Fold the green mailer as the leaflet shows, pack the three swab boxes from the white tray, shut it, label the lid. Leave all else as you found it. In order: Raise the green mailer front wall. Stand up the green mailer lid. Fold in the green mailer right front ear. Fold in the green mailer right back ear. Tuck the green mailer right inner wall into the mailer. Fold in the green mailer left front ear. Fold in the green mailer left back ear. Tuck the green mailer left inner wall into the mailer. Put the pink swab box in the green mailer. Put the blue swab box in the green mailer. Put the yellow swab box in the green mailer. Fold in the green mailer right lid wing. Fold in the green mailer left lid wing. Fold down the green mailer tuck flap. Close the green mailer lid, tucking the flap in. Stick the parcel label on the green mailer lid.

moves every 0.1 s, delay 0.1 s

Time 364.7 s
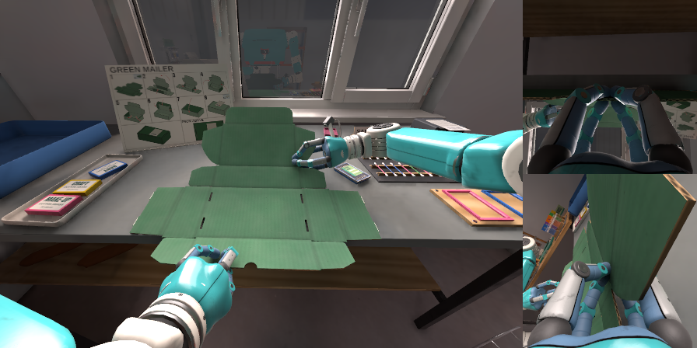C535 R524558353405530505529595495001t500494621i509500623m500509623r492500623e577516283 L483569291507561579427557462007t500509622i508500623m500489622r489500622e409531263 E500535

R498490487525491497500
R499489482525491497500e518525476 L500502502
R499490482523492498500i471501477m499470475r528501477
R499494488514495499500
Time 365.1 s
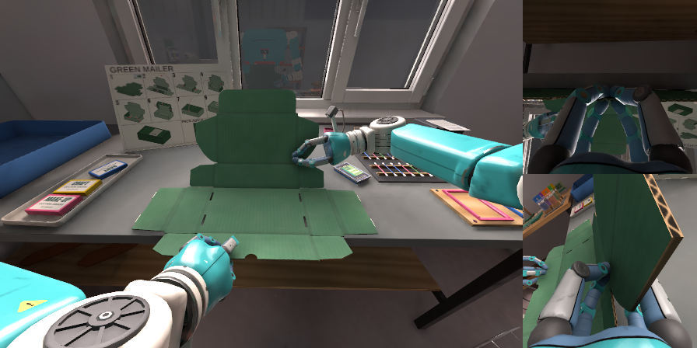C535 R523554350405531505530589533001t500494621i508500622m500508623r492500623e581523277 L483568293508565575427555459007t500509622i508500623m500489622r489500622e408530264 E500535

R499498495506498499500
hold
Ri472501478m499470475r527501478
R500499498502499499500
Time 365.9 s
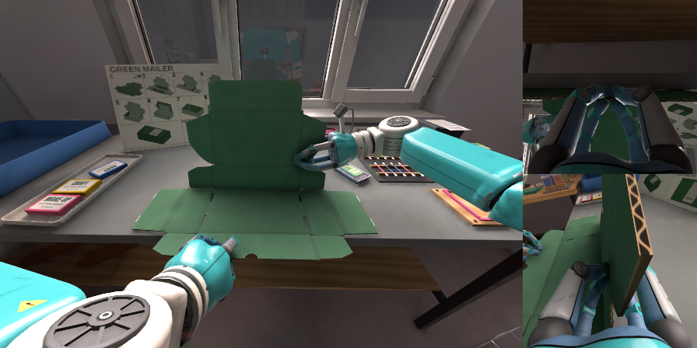C535 R523552342404529505525573563001t500494622i508500622m500508623r493500622e585530268 L483568293507565575427555459007t500509622i508500623m500489622r489500622e408530264 E500535

R499503473532491500500i472501478m499471475r527501478
R499506474531491499500i472501478m499471476r527501478
R499510475530490498500t499520486i472501478m499471476r527501479
R499513476530490496500i472501478m499471476r526501479
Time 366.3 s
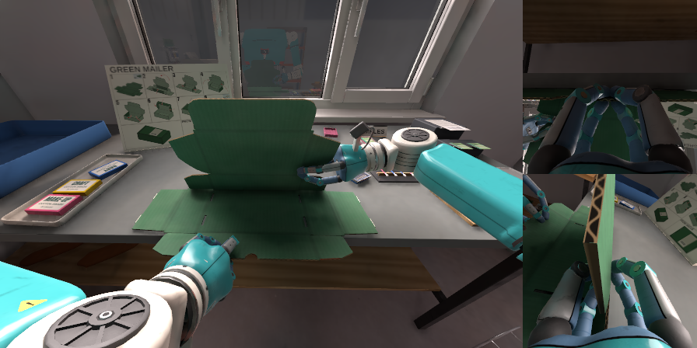C535 R523553331404526505515535593001t500493622i508500622m500508623r493500622e588537257 L483568293508565575427555459007t500509622i508500623m500489622r489500622e408530264 E500535

R499516478530490494500i472501478m499471476r527501479
R499516481528490493500t499521485i472501479m498471477r527501479
R499511488517493495500t499522484i472501478m498471476r527501478
R499504496502497498500t499522484i472501478m498471477r527501478
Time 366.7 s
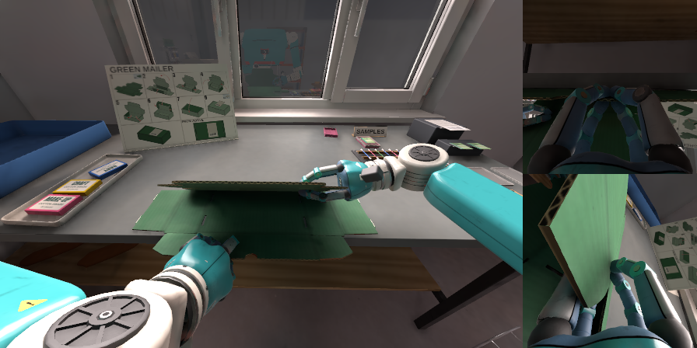C535 R523559322405530506503489599002t500492623i508500622m500508623r492500623e589541248 L483568293507565575427555459007t500509622i508500623m500489622r489500622e408530264 E500535

R499495507481503502500t499522484i472501478m498471477r527501478
R499485519465508506500t499522483i472501478m498472477r527501478
R499482528458511505500t499522484i472501479m498472477r527501479
R500484530456511503500t499522484i472501479m498472477r527501479
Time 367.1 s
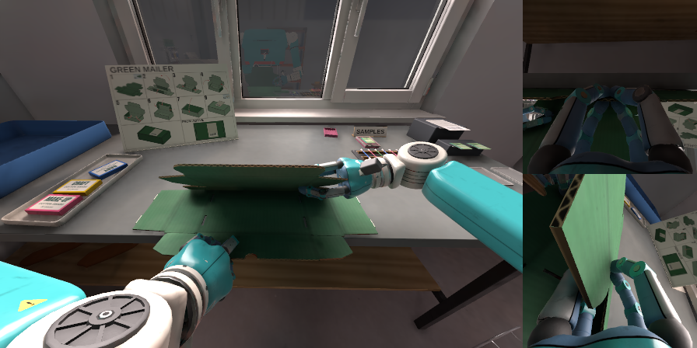C535 R523557325404527505508511599001t500493623i508500622m500508623r492500623e588540251 L483568293508565575427555459007t500509622i508500623m500489622r489500622e408530265 E500535

R500489531456512501500t499521484i472501478m498471476r527501479
R500492530459511500500t499516489i478501485m498477483r521501485
R500495519475507499500t500506497i492500496m499492496r507500496
R500497507491502499500t500499500i501500500m500501500r499500500
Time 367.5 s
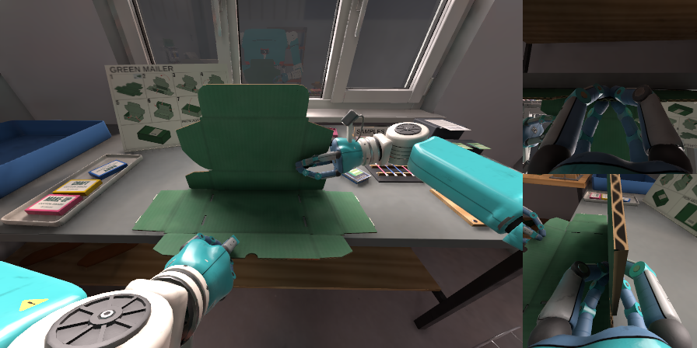C535 R523552338404527504522568570001t500494622i508500622m500508623r493500623e586533264 L483568293508565575427555459007t500509622i508500623m500489622r489500622e408530264 E500535

Rt500497500i502500500m500502500r498500500
R500498500t500496500i503500500m500503500r497500500
Rt500496500i504500499m500504499r496500499
Rt500487501i513500500m500512500r486500500
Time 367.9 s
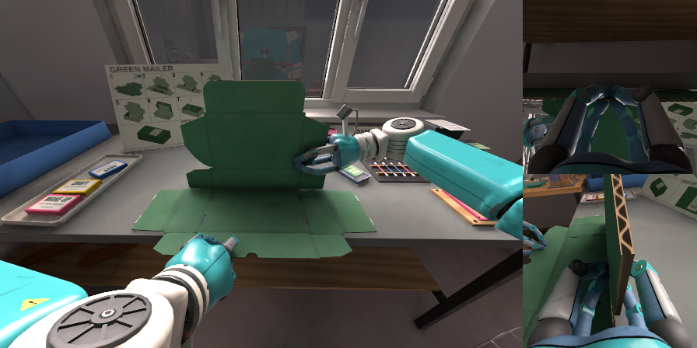C535 R523552340404528504524573564007t500490622i510500623m500511623r490500623e586531266 L483568293508565575427555459007t500509622i508500623m500489622r489500622e408530264 E500535

Rt500479500i524500499m500521499r480500500
Rt500482500i520500500m500518500r481500500
Rt500489500i513500500r488500500
Ri505500501
